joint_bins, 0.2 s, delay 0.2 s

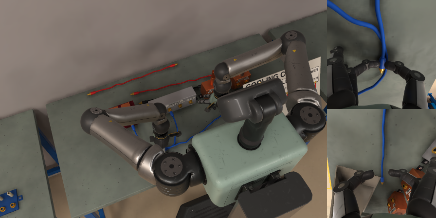R joints 95 32 -113 119 -73 -7 150, 427 -150 92, 2 -5 -100, 91 42 0, 30, tips 0 -25 129, 23 103 129, 0 22 130, -23 103 129. L joints 87 35 -120 119 -64 -18 159, 386 173 8, 1 4 -100, -98 22 0, 8, tips 0 15 129, 23 -89 139, 0 -11 131, -23 -89 140. Torso joints 828. Base. Camera -241 353 1372, 52 -17 -84, -37 -93 -4

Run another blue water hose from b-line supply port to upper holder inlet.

128 128 128 128 128 128 128 59 128 128 128 128 128 128 128 128 128 128 128 128 130 129 129 130 126 129 129 0 128 128 128 128 129 129 128 128 128 128 128 128 128 128 128 128
